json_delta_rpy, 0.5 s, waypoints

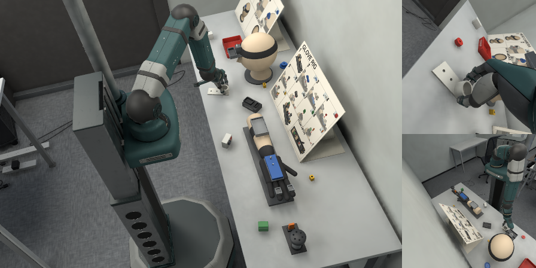R 387 434 29, 24 -8 -97, 31 95 0, 36, tips 15 17 124, 24 68 126, 7 68 126. Base. Camera 208 -919 1383, 1 63 -78, 98 -18 -13

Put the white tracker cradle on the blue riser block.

{"arm": {"position": {"x": 0.0, "y": -0.1, "z": -0.2}, "grip": 0.19, "thumb": {"thumb_x": 2.0, "thumb_y": 29.4, "thumb_z": -7.2}, "index": {"index_x": -1.6, "index_y": -12.7, "index_z": -4.2}, "middle": {"middle_x": -0.6, "middle_y": -13.4, "middle_z": -5.5}}}
